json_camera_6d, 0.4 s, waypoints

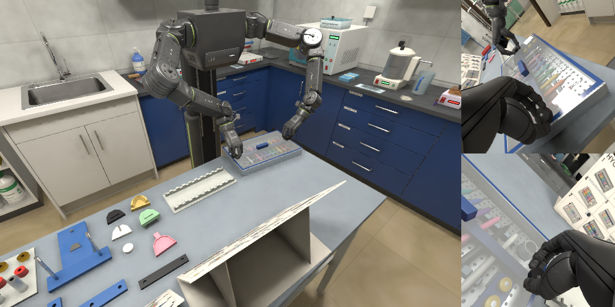R 24 6 988, 0 80 60, 53 51 -68, 15, tips 13 22 104, 19 46 103, 6 52 104, -8 35 47, -18 35 43. L 285 -82 1102, 0 80 59, 87 -29 39, 17, tips 12 -26 104, 20 -57 105, 4 -54 105, -8 -36 47, -18 -35 43. Base. Camera 647, 0 -80 -60
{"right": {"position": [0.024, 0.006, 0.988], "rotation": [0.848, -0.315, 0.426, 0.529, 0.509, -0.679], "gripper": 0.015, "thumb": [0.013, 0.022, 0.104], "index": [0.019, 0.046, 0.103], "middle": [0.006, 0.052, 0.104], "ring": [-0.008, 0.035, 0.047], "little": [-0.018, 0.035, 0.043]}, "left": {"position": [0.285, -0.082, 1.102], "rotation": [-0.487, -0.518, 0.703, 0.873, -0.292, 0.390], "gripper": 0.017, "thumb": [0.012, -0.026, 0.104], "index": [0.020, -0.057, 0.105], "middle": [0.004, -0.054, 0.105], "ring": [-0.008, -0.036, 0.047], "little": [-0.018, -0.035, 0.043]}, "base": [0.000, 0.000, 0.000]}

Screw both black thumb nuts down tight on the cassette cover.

{"right": {"position": [0.044, 0.012, 0.977], "rotation": [0.816, -0.348, 0.462, 0.578, 0.487, -0.655], "gripper": 0.000, "thumb": [0.015, 0.044, 0.096], "index": [0.018, 0.040, 0.102], "middle": [0.004, 0.040, 0.100], "ring": [-0.009, 0.036, 0.047], "little": [-0.018, 0.034, 0.043]}, "left": {"position": [0.296, -0.086, 1.107], "rotation": [-0.540, -0.504, 0.674, 0.842, -0.328, 0.428], "gripper": 0.001, "thumb": [0.014, -0.042, 0.098], "index": [0.018, -0.041, 0.101], "middle": [0.005, -0.042, 0.101], "ring": [-0.009, -0.034, 0.048], "little": [-0.018, -0.035, 0.043]}, "base": [0.000, 0.000, 0.000]}
